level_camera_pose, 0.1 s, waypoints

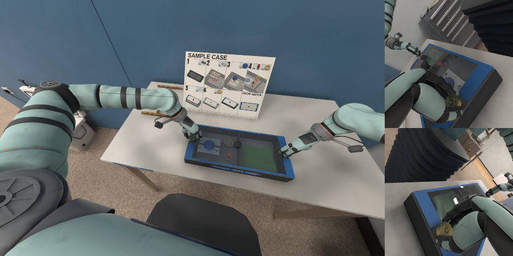R 370 477 220, 0 100 0, -98 0 -19, 22, tips 11 21 104, 18 55 105, 3 56 106. L -13 477 297, 0 100 -1, -93 0 37, 21, tips 14 -21 104, 18 -55 105, 3 -56 106. Base. Head 14 49. Camera 1401, -2 80 59, 100 2 0
R592619305500600500402500481022t500500500i500500500m500500500 L497619324500600499407500537021t500500500i500500500m500500500 B500500500 E500500

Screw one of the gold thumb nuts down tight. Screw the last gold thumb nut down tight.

R592619305500600500400500497008t504519495i499488496m501492497 L497619325500600499415500553007t499481494i499513495m501508497 B500501500 E498500
